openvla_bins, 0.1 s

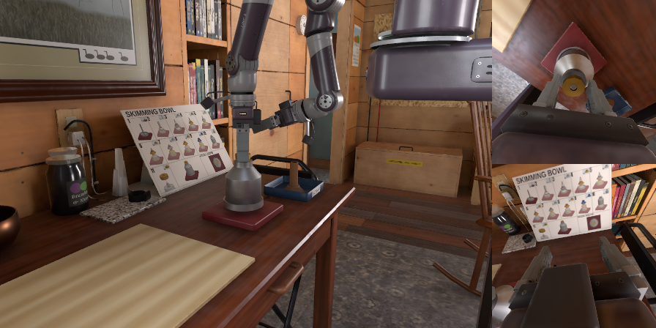R 58 -119 1065, -79 26 56, 52 -20 83, 94. L -9 -24 857, 1 97 23, -5 -23 97, 51. Base. Camera 1103, -1 -97 -23

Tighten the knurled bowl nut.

128 128 128 128 128 128 255 128 128 128 128 128 128 153 128 128 128
